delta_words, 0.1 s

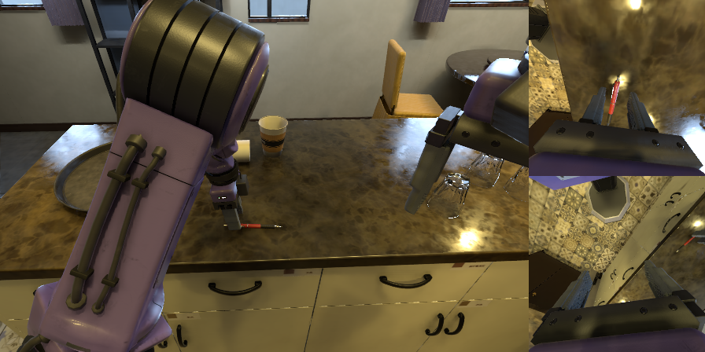R 184 183 162, 0 100 0, -74 0 68, 94. L -68 501 467, 13 99 -1, 3 1 100, 40. Camera 532, 0 63 78, 100 0 0

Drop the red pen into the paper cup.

R right 0 L left 1 down 2 near 1 tipaway 0
